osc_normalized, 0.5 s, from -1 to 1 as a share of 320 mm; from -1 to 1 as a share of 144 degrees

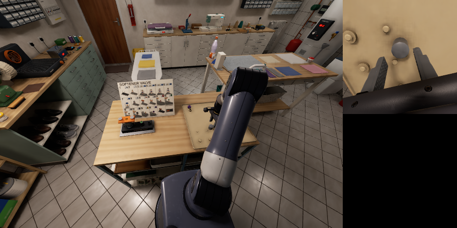R 477 -238 71, -1 1 -100, 100 8 -1, 46. Base. Head -8 49. Camera 19 141 754, 65 -10 -75, -15 -99 0

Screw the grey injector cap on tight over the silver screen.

[0.000, 0.002, -0.005, 0.000, 0.000, 0.000, 0.17, 0.000, 0.000, 0.000, 0.000, 0.000]
